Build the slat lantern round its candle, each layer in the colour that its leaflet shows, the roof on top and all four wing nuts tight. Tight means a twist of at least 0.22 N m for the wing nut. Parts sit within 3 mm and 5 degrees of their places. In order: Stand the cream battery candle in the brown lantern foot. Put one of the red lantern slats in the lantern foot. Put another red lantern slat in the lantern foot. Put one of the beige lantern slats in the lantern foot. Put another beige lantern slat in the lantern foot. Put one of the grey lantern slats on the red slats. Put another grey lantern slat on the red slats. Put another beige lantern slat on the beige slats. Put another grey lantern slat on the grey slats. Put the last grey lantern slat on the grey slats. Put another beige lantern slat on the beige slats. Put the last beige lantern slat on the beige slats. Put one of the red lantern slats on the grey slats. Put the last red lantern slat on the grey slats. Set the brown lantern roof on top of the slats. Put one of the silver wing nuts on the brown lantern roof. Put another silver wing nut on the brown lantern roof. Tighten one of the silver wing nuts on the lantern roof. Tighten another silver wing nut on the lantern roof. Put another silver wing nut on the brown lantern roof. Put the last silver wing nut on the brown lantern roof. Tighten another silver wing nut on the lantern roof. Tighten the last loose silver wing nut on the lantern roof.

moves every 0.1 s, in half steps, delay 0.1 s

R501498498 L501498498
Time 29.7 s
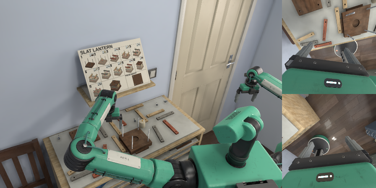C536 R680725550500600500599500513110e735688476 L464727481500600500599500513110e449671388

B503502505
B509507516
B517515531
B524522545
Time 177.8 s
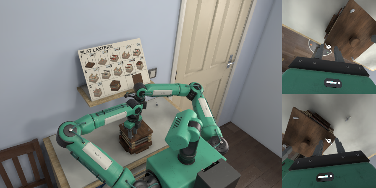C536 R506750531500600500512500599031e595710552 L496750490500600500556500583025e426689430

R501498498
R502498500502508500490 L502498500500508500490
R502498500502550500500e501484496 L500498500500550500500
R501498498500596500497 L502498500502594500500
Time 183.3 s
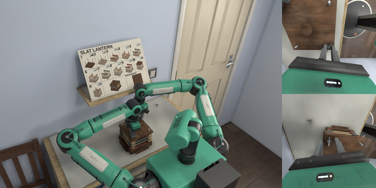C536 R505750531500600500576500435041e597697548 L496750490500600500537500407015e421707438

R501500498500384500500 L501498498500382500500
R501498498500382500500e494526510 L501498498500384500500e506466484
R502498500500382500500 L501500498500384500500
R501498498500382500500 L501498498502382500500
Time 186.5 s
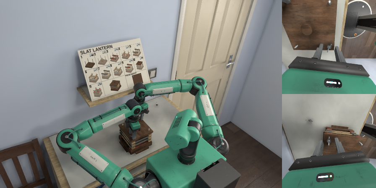C536 R505750531500600500583500444041e597697548 L496750490500600500548500412041e421708438

R500498498500384500500 L501498498500382500500
R501498496500382500500 L501498498500382500500
R502500500500384500500e494526510 L501498498500384500500e507466486
R502500500500384500500 L501498498500384500500
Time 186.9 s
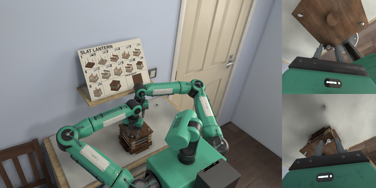C536 R505750531500600500596500529041e596703550 L496750490500600500598500483041e422700435

R501498498500382500500 L501498498500384500500e510462483
R501500498500384500500 L500498500500384500500
R502498500500392500478e495520505 L502496500500392500478
R502498500500434500500 L501498498502432500500
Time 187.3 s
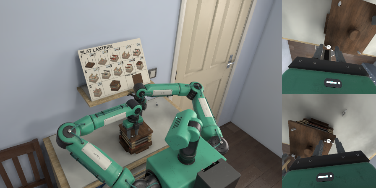C536 R506750531500600500547500588041e595709552 L496750490500600500582500557041e425691431

R501498498500478500500
hold
R500500498502508500490 L502498500500508500490
R501498498502550500500 L502498500500550500500
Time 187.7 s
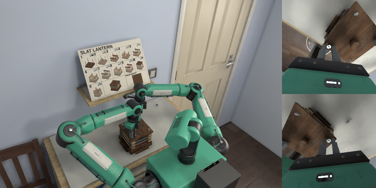C536 R506750531500600500508500600019e595710552 L496750490500600500552500585019e425689430

R502498500500594500500 L502500500500594500500e489534515
R502498500500614500500 L502500500500614500500
R502498500500618502500e504474493 L502500500500620500500e488540517
R502498500500618502500 L502500500500620500497
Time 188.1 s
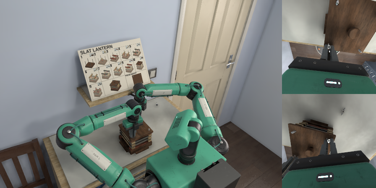C536 R505750531500600500562500578009e595707551 L496750490500600500591500542009e423694432

R502498500500616500500 L502498500500618500500
R502498500500616500500e502474489 L504498499500616500504e492538516
R502498500500616500500 L504498499500616500500
R504498499500616500500 L501498498500618500500e495536515
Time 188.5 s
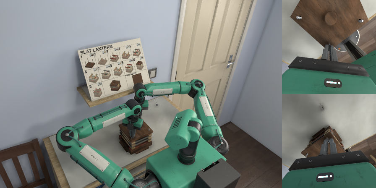C536 R505751531500600500600500500009e596701549 L496750490500600500589500455009e422703435

R502498500500618500500 L501500498500618500497
R501498498502616500500e499470488 L501500498500616500500
R501498498500608500500 L501500498500608500504
R501498498500568500500 L501500498500568500500
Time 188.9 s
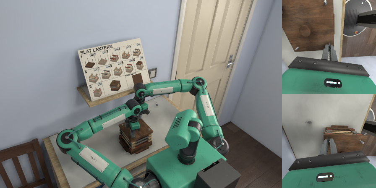C536 R505751531500600500562500422009e597695547 L496750490500600499520499402005e421710439

R502498500500516500532 L502500500500516500533
R502498500500454500500e497512505 L502500500500454500500e501484494
R501498498500406500500 L502498500500406500500
R501498498500386500500 L501498498500386500500
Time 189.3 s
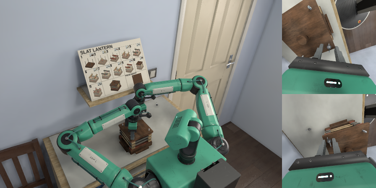C536 R505751531500600499551499414034e597694546 L496750490500600499506499400041e420711439

R501498498500382502500e495530512 L501498498500384500500e503468485
R501498498500382502500 L502498500500382500500
R503498497500384500500 L502498500500382502500
R502500500500384500500e492528508 L501498498500382500500e507466486
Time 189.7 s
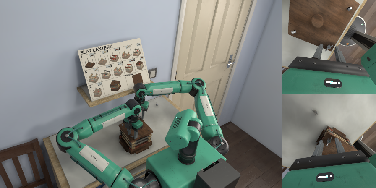C536 R506750531500600500599500485041e597700549 L496750490500600500581500441041e421704436

R500498500500384500500 L501498498500384500500
R501498498500382500500 L500498498500384500500e508464484
R501498498502384500500 L501498498500384500500
R501500498502384500500e493522506 L502498500502382500500
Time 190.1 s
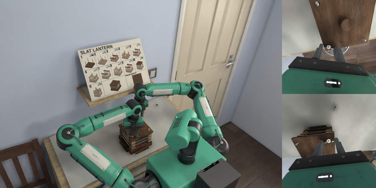C536 R506750531500600500574500568041e596706551 L496750490500600499596500526041e423696433

R501500498500392500478 L502498500502392500478
R500498498500432500500 L500496498500434500500
L500498498500478500500
L502500500
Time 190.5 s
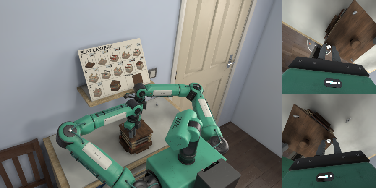C536 R506750531500600500512500599026e595711552 L496750490500600500556500583020e425689430

R501498498500500500500 L502500500500500500500
hold
L501498498
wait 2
R502498500500550500490 L502498500500550500490e496514507
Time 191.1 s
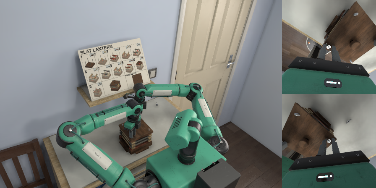C536 R505750531500600500508500600019e595711552 L496750490500600500552500585019e425689430

R502498500500600500500 L501498498500600500500
R501498498500616500500e504476493 L502498500500616500500e486540518
R502498500500618500500 L502500500500618500497
R502498500500616500500 L504500499500618500500e490540519
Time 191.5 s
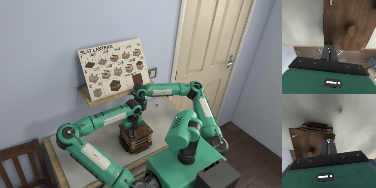C536 R505750531500600500571500570008e595707551 L496750490500600500595500531005e424695432

R504500499500616500500 L502500500500616500504
R504500499502618500500e504474491 L502500500500616500500e491538514
R502498500502618500500 L502500500500618500500
R502498500500616500500e502472489 L501500498500618500500
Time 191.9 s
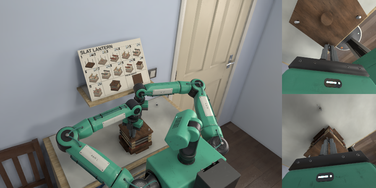C536 R505751531500600500599500489008e596702550 L496750490500600500584500445009e422703436

R504498499500616500500 L501500498500618500497
R504498499500616500500 L501498498500616500500e497532513
R503498497500610500500 L502498500500608500500
R503498497502568500500 L502498500500566500504
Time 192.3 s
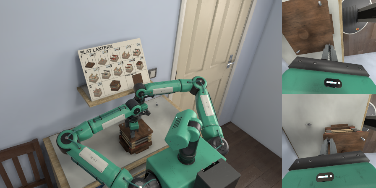C536 R506751531500600499554499416008e597695547 L496750490500600499510499400005e420711439

R501498498500514500533 L502498500502514500535
R501498498500454500500e497510505 L502500500502454501500
R501498498500406500500 L501500498500406502500
R501498498500386500500 L501498498500386500500e503466485
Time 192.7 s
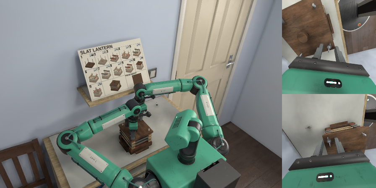C536 R506751531500600500559500419041e597694547 L496750490500600500516500401040e420712439

R502500500500382500500 L502498500500384500500
R502498500500384500500e495530512 L502498500500384500500
R500498500500384500500 L501498498500382500500
R500498498500382500500e494524508 L501498498500382500500e504466483
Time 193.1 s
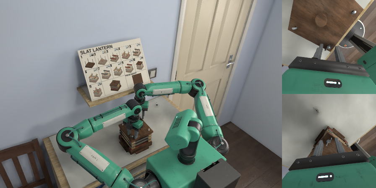C536 R506750531500600500600500496041e597701549 L496751490500600500587500451040e421704436

R501500498500384500500 L501498498500384500500
R501498498500384500500 L501498498502384500500e508464484
R501498498500384500500 L502498500502384500500
R501498498500382500500e491524506 L500498500500382500500
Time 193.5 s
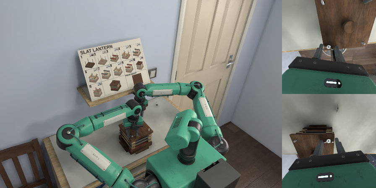C536 R505750531500600500566500575041e596706551 L496750490500600500593500537040e423696433

R501500498500390500478 L501498498500390500478
R502498500500434500500 L501498498500434500500
R501500498500476500500 L501498498500478500500
hold
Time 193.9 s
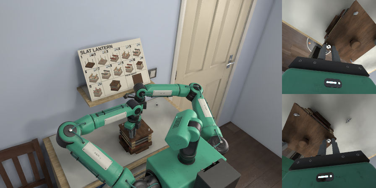C536 R506750531500600500508500600019e595711552 L496750490500600500553500585019e425690430

R501498498500510500490 L501498498502508500490
R502498500502552500500 L501498498500550500500e493514506
R502498500502594500500 L502500500500594500500
R502498500500612500500e504476493 L502500500500614500500e487540515
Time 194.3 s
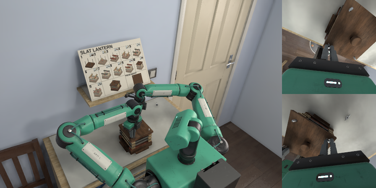C536 R505751531500600500534500594009e595710552 L496750490500600500573500569008e425691431

R502498500500618500500 L502500500500618500500
R502498500500618500500 L502498500500618500500
R502498500500618502500e504476493 L502498500500618500500e490538517
R502498500500616502500 L502500500500616500500
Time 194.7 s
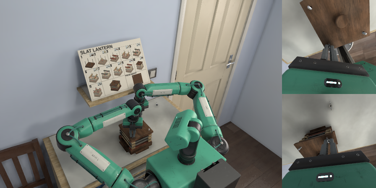C536 R505751531500600500594500533009e596705551 L496750490500600500599500486008e422700434

R503498497500616500500 L501500498500616500500e493536514
R503498497500618498500e499472488 L501500498500616500500
R502498500500618500500 L501498498500616500500
R502498500502616500500 L502498500500616500500
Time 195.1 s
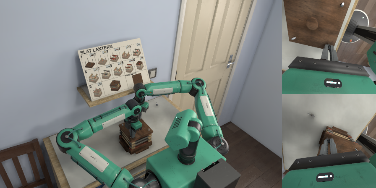C536 R505751531500600500584500446009e597699548 L496750490500600500551500414008e421707437

R502498500500608500500e499470488 L502500500500608500500e497530513
R501498498500566500500 L502500500500568500500
R501498498500524500500
hold
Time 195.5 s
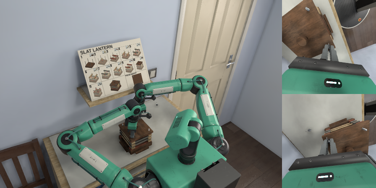C536 R505751531500600500537500407009e597693546 L496750490500600499490499400008e420713440

hold
R501498498500450500532 L502500500502450500533
R501498498500400500500 L502500500502400500500
R502498500500384500500e495532512 L502498500500384500500e503466487
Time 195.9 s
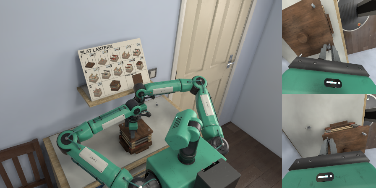C536 R505751531500600500559500419020e597694547 L496751490500600500516500401028e420712439

R502498500500384500500 L501498498500384500500
R503498497500384500500 L501498496500384500500
R501498498500382500500e494528510 L501498498500382500500e505466486
R500500500500384500500 L502498500500384500500
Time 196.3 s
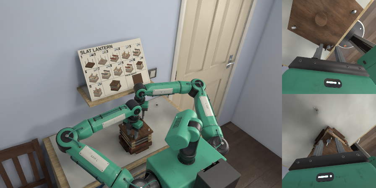C536 R506751531500600500600500496041e596701549 L496751490500600500587500451041e421705436

R502498500500384500500 L501496498500384500500e509464486
R501500498500384500500 L500498498500384500500
R501498498500384500500e493522506 L501498498500384500500
R501498498500382500500 L502498500500382500500e513462487
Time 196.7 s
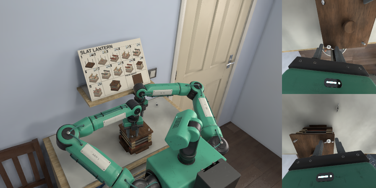C536 R505751531500600500566500575041e595707551 L496751490500600500593500537041e423697433

R501500498500390500478 L502498500500392500478
R501500498500432500500 L502498500500432500500
R501498498500478500500
R501498498 L502498500502498500500
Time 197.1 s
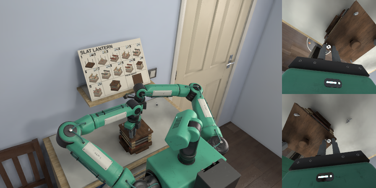C536 R505751531500600500508500600019e595711552 L496751490500600499552500585019e425690430

R501498498500508500481 L501498498502508500481
R502498500500546500500 L501498498500546500500
R502498500500586500500e503482495 L502498501500588500500e489530515
R502498500500604500500 L502498501502606500500
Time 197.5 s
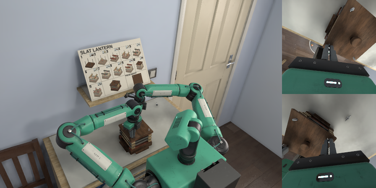C536 R505751531500600500531500595006e595711552 L496751489500600499571500571005e425691431

R502500500502608500500 L502500501502610500500
R502500500500608500500e502478493 L502500501500612500500e492536516
R502500500500600500500 L504500501500604500500
R502500500500564500500 L504500501500568500500
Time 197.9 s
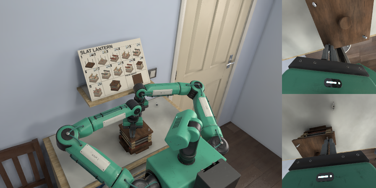C536 R505751531500600500589500545006e596705551 L496751489500600500600500498006e422698434

R502500500500526500500
hold
hold
R502500500500504502516 L504500499502506500516
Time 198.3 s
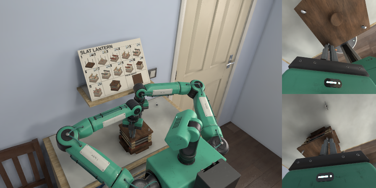C536 R505751531501600500596499528008e596704550 L496751490500600499598500481008e422701435

hold
hold
hold
hold
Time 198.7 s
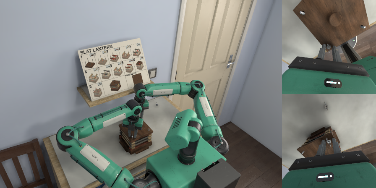C536 R506751531500600500596500527024e596704550 L496751490500600500598500479024e422701435

hold
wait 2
L500500500
hold
hold
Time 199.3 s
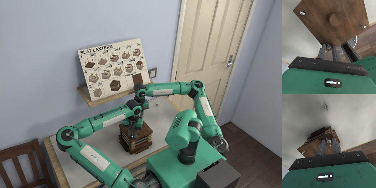C536 R506751531500600500596500527024e596704550 L496751490500600500598500478024e422701435

hold
Le498514507
Le494538516
Le491558523
Le494564526
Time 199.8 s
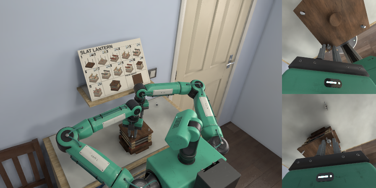C536 R506751531500600500596500527024e596704550 L496751490500600500598500478024e421705436

Le496564526
Le500562527
Le503544520
hold
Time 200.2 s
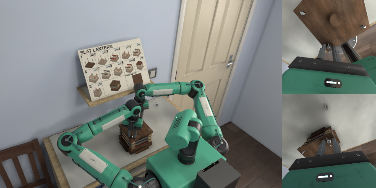C536 R506751531500600500596500527024e596704550 L496751490500600500598500478024e420718442

hold
R501494498
R500484498
R502474500
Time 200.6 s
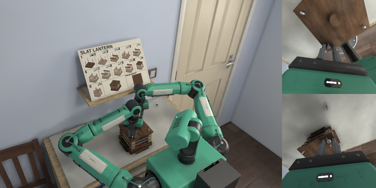C536 R506751531500600500596500527024e596704550 L496751490500600500598500478024e420720443

R518476508500508500500
R540486521500520498500 L501496498
R565496540500534500500 L504484499e501478494
R585504554500544500506e588506506 L505472503500502500500e504456491
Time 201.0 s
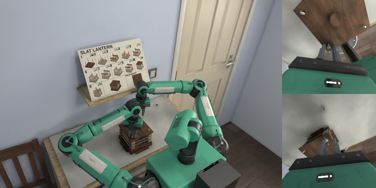C536 R509747533500600500598500520024e600702550 L496751490500600500598500478024e420720443

R598512559500552502500e601510503 L518474516500506500500e515450503
R601520562502554501507e605520500 L532482531500512500500e528456524
R597526571500556502500e600526495 L548486556500518500500e543472551
R586526576501556504506 L559490574500524500503e558488572
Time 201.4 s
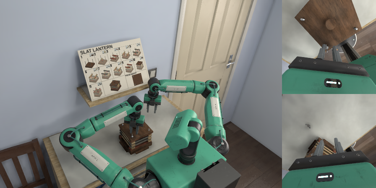C536 R530749546499600501598501482037e623705551 L499746494500600500596500473024e424710444

R570526578500552502500 L565496581500528500500e568496578
R553524578499548502505 L567502585502528500508
R536526584498548500500 L565514589504530499500
R526530591498550499500 L559528591504532501506
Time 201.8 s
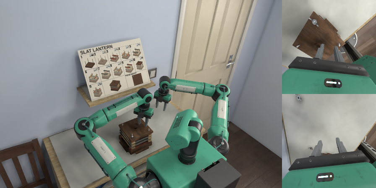C536 R546755564497600501583503445048e639710549 L513745512500600499589500455035e438708460

R509536597499550496500 L544552580504530501500
R497538599499550496500 L526574568504528501507
R484542605501552496500e441510518 L508592566505526503500e530550532
R478546608501554496500 L494600569505526505500e524550525
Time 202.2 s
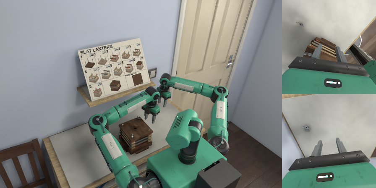C536 R549764586499600499556500417048e636714551 L524756530499600501576501436048e452715473

R478548596501548498500 L480590573506526507500e526548525
R481548574504538499500 L468570571506524507500e521538518
R488540546504522501500 L450546565505522505500
R494530518502510501500 L433528555500522502500
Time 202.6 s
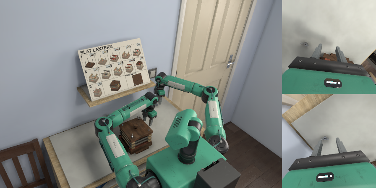C536 R545775607501600499523499403048e622718554 L520775546496600504563506422048e457724478

R495516503 L426512544495520497500
L426504536494518493500
L443500528494516493500
L465500519497512495500
